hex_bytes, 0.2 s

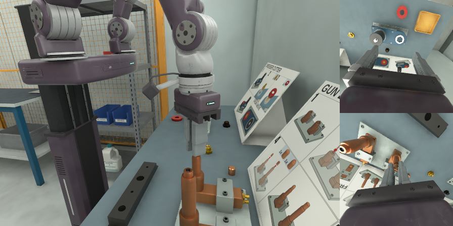R 46 198 357, 0 100 0, -43 0 90, 15. L 123 68 889, 1 100 0, 25 0 97, 94. Base. Camera 350, -1 32 95, 100 5 0

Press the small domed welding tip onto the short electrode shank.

7FF7FC829800800800FEE800800800800800800000800800800
